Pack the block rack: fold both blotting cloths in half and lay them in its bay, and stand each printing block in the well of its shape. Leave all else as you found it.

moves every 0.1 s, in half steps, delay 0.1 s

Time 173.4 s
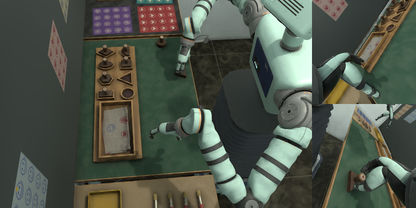C559 R537762459500600499458499409032t513516605i518561606m504562605e582706542 L515740360499600499599501484081t513510603i518411604m503410606e576724298

Rt500505500i500494500m500495500
Rt500506500i500494500m500495500
Rt500506500i500494500m500495500
Rt500501499i500497499m500495500
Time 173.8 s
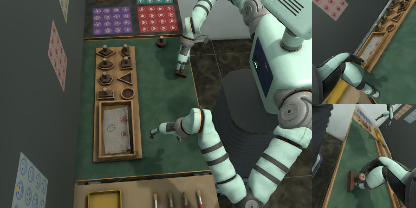C559 R537762459500600499458499409021t513522605i518554606m504556605e582706542 L515740360499600499599501484081t513510603i518411604m503410606e576724298

Ri500499499m500495500
Rt500500499m500495500
Rt500509499i499494499m500500499
Rt501516497i499490498m500499499
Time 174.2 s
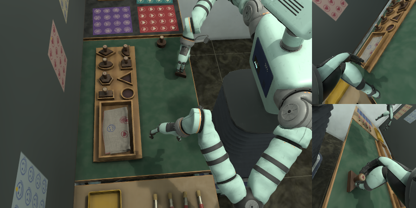C559 R537762459500600499458499409019t513521605i518553605m504551606e582706542 L515740360499600499599501484081t513510603i518411604m503410606e576724298

Rt501518495i499489497m500498498
Rt501516495m500496498
Ri499489496
Ri499488496m500495498
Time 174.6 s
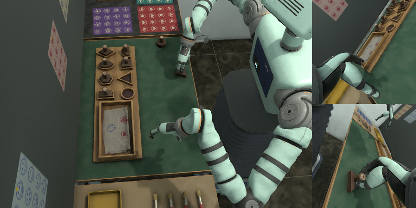C559 R537762459500600499458499409016t512524605i518552606m504552605e582706542 L515740360499600499599501484081t513510603i518411604m503410606e576724298

Rt502516496
Rt502516495
R502496499t502517495i500488496
R500488500
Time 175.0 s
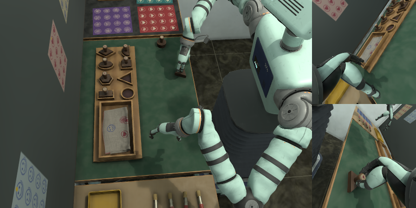C559 R537762459500600499458499409016t512524605i517552606m503552605e582706542 L515740360499600499599501484081t513510603i518411604m503410606e576724298

R497478499i499487495
R492468496t502518494
R483464495i499487495m500495498
R470464494500502500500t503519494
